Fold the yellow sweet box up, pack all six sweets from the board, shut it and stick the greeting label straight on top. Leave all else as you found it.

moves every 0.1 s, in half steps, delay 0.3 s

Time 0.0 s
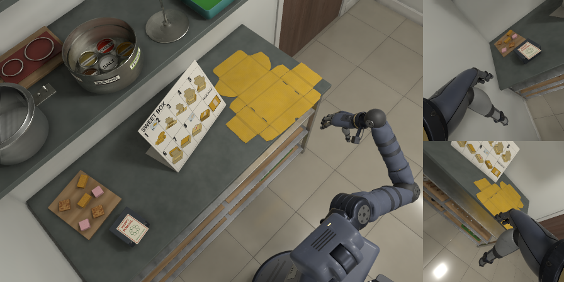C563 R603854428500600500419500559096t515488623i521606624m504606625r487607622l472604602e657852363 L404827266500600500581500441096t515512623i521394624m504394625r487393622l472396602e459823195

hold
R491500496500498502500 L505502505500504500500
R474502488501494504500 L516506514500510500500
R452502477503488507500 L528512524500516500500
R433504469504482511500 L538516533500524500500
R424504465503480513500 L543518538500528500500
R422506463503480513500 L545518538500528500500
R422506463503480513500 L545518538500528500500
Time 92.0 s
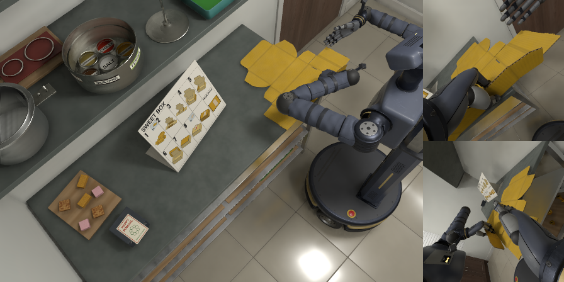C563 R640866562491489401402516507028t555604575i526640601m505653602r482645597l460623585e731868558 L612888513498600502558503419000t517462624i521450626m507452625r488455620l472451609e554836456

R488500516484500497500e476524499 L498500502500506500500t501500500i500499500m500501500r500501500
R482502525477498495500e460538496 L496500501500510500500t500501500m500499500r500498500l500498500
R479502530471498494500e452542496 L493500503500512500500t500502500i501498501m501497500r500496500l500497500
R477500532469498491500e450538495 L493502503500512500500t499503499i500497500m501496499r500495500l500495500
R477502532467498491500 L496502501500512500500t499506500i500488501m501490500r500492500l500488500
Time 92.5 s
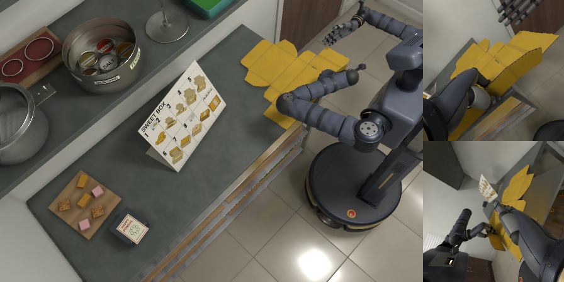C563 R638866565491479403402519505028t555604575i526640601m505653602r482645597l460623585e726873557 L612888513498600502555503416000t517465625i521448626m507452626r488455620l472450609e553835455

R479500532467498491500e456524497 L496502501500512500500t498515499i500483499m500481501r500482501l500484500
R479502532467500491500e457526493 L496504501500512498500t498520500i500481500m500481501r499473502l500480500
R479502532469500493500 L495504503500512498500t499515500i500483499m498483500l499485501
R477500532469498493500e458520495 L495506503500510500500t500506500m497489499r500488500l500487500
R477500532467498491500e459520493 L495506503502508500500i500495499r500495500
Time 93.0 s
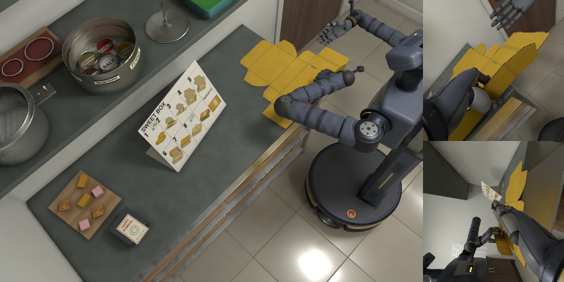C563 R632865575489449414404527496028t555604575i526640601m505653602r482645597l460623585e714881556 L610889514499600503544503410039t515483624i521428626m507430626r487429622l472428610e551834451

R477502532467500491500 L496506501500508500500l501496499
R481500533467500493500e465514492 L496506501500508500500
R479502530467498493500e462518488 L495506503500508500500
R476516526469498491500e458520485 L498506502
R471532520470496489500 L500504500
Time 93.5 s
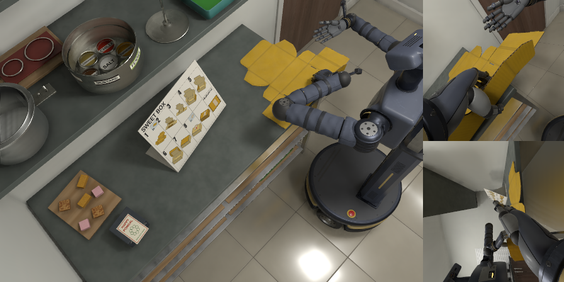C563 R626865584486429431406531487028t555604575i526640601m505653602r482645597l460623585e703885555 L609891514499600503537503407049t515485624i521421625m504422625r487421622l472419609e549835448

R468544516468494489500 L500504500
R467552511468494489500
R467558511470494489500 L500504500
R467560511470494489500
R467558511470494489500 L500504500
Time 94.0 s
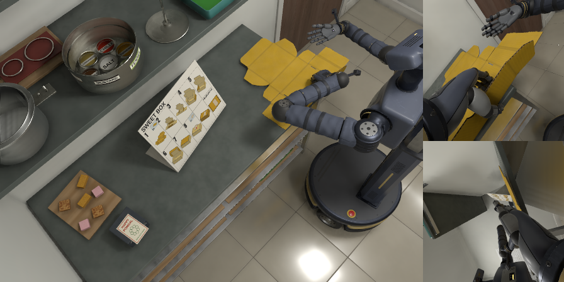C563 R619873590481413454410534474028t555604575i526640601m505653602r482645597l460623585e692889552 L609892515499600503535503406049t515485624i521421625m504422625r487421622l472418609e549835447

R467556511471494490500
R465540499477496491500 L500506500m499499500
R463524484485496495500
R464510470e488522469 L500508498i499500501m499498501
R465498464498500500500 L500510500
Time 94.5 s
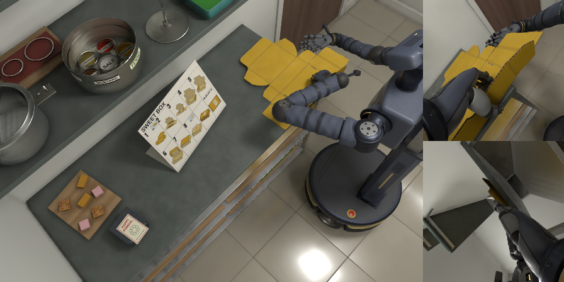C563 R609887594475406477414533460028t555604575i526640601m505653602r482645597l460623585e679887552 L609892515499600504535504407049t515485624i521421625m504422625r487421622l472418609e549836447

R466494460 Lm500498501
R463494461 L498512500
R470496469 L498514498
R478498477500500498500
R488500487 Li501499500
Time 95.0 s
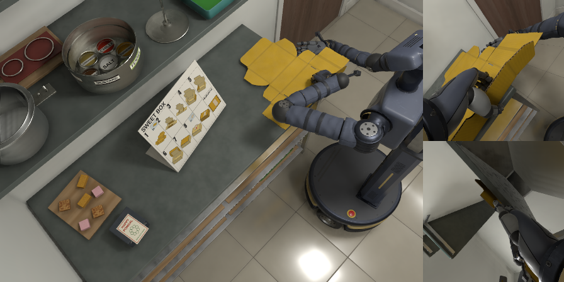C563 R600887584474405480415532458028t555604575i526640601m505653602r482645597l460623585e677894544 L609892515499600505535505407049t515485624i520422625m504422625r487421622l472418609e549836447

Lm501498501
hold
hold
R500496502
R500488502502500502500
R502482500505500507500 Lm500497501
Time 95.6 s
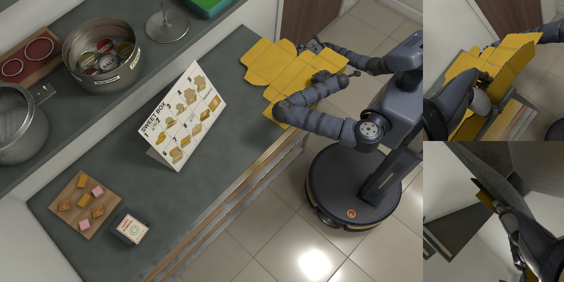C563 R597887581474406479415533458028t555604575i526640601m505653602r482645597l460623585e678895542 L609892515498600505535505407049t515485624i521422625m504422625r487421622l472418609e549836447

R502480498510500510500
R503480495515500515500
R504480493519500518500i501503496 Lm499497502
R503480488519500518500i501503496 Li500499501
R503482484519502516500i501503495
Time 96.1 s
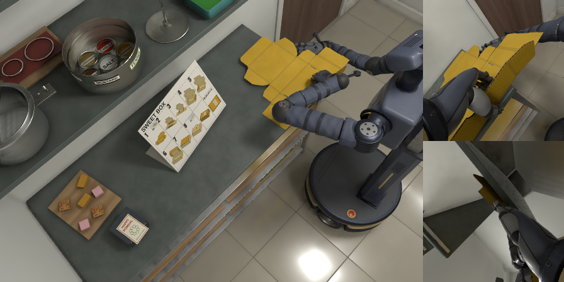C563 R598883580481406473413529461028t555604575i526641600m505653602r482645597l460623585e676894543 L609892515498600505535505407049t515485624i521421625m504421625r487421622l472418609e549836447

R504482482519502516500
R504484482517500516500i500502496
R506484483515498515500i499502496
R508484481517498518500i499502496 Li500498500
R510486480519498518500i499501496m499499501
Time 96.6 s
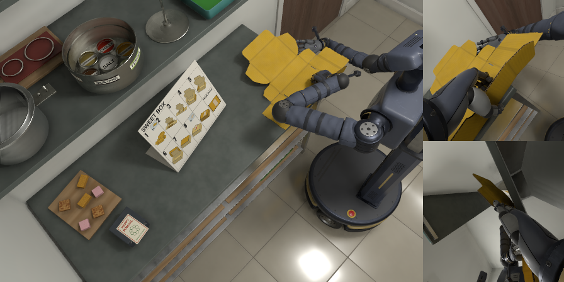C563 R600878575495411455408522467030t555604575i528643598m505654601r482645597l460623585e673893544 L609892515498600505535505407049t515485624i521422626m504422625r487421622l472418609e549836447

R510488480519500516500i499501496 Lm500496501
R512490480519500516500i499500497 Li500498500
R512490480519498518500i499500497m498497503r500499501
R513492478519496518500i499500499m498496504
R511496476521494519500m498496505r500498502
